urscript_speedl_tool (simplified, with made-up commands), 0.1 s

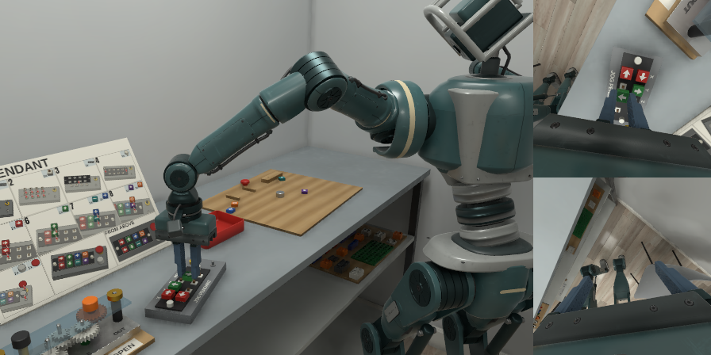R 662 344 1420, 0 100 0, 98 0 18, 110. L -157 475 801, 0 100 0, -96 0 26, 20. Base. Camera 549, 0 33 95, 100 0 0

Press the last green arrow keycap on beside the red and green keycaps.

right: speedl(in_tool([0.000, 0.000, 0.000, 0.00, 0.00, 0.00]), a=5)
right: rq_move(0)
left: speedl(in_tool([0.008, 0.005, 0.041, 0.00, 0.00, 0.00]), a=5)
left: rq_move(254)
set_base([0.000, 0.000, 0.00])
